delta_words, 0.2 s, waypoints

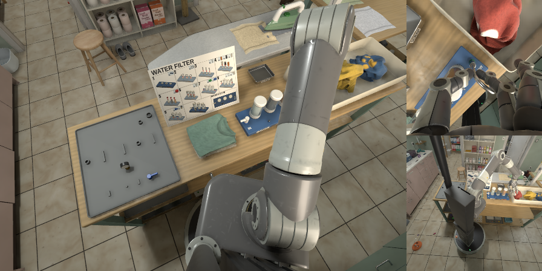R 502 739 622, 13 99 8, 87 -7 -48, 2, tips 0 -12 175, 30 94 176, 0 13 178, -30 95 177. Base. Head 12 64. Camera 890, 0 90 44, 100 0 0

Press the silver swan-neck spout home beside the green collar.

R right 0 tipaway 0 open 3t500497500i500501500m500502500r500501500 B500500500
